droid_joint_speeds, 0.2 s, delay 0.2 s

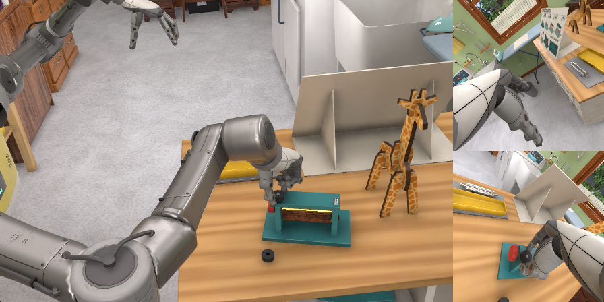R joints 71 54 -62 104 73 -60 24, 703 -126 111, 0 -1 -100, 73 68 -1, 18, tips 15 27 134, 16 75 136, 7 47 80, -11 43 71. L joints 15 81 22 130 82 -96 40, 490 464 266, 0 0 -100, -100 0 0, 104, tips 9 10 133, 25 -112 135, 6 -113 135, -11 -113 131. Torso joints 645. Camera 510 -903 758, 10 83 -55, 98 -17 -8

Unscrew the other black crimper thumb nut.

[0.02, -0.18, -0.07, 0.11, -0.62, -0.70, 1.32, 0.83, 0.000, 0.000, 0.000, 0.000, 0.000, 0.000, 0.000, 0.000, 0.000, 0.000, 0.000, 0.000, 0.00, 0.00, 0.00, 0.00, 0.00, 0.00, 0.00, 0.00, 0.000, 0.000, 0.000, 0.000, 0.000, 0.000, 0.000, 0.000, 0.000, 0.000, 0.000, 0.000, 0.000]
